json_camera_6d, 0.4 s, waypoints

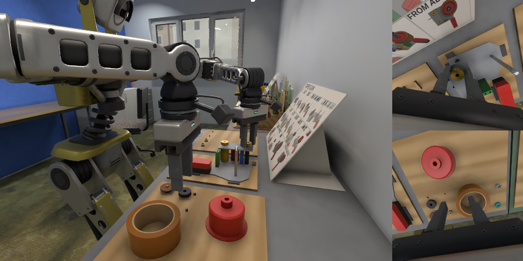R -27 90 385, 2 95 30, -29 29 -91, 44. L 174 39 663, 3 96 30, -83 18 -52, 32. Base. Camera 323, -2 -95 -30
{"right": {"position": [-0.027, 0.090, 0.385], "rotation": [0.956, 0.064, -0.285, -0.292, 0.290, -0.912], "gripper": 0.044}, "left": {"position": [0.174, 0.039, 0.663], "rotation": [0.552, 0.233, -0.800, -0.833, 0.183, -0.522], "gripper": 0.032}, "base": [0.000, 0.000, 0.000]}

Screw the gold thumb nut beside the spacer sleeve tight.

{"right": {"position": [-0.027, 0.090, 0.385], "rotation": [0.956, 0.065, -0.285, -0.292, 0.289, -0.912], "gripper": 0.044}, "left": {"position": [0.175, 0.042, 0.664], "rotation": [0.581, 0.227, -0.782, -0.814, 0.191, -0.549], "gripper": 0.040}, "base": [0.000, 0.000, 0.000]}
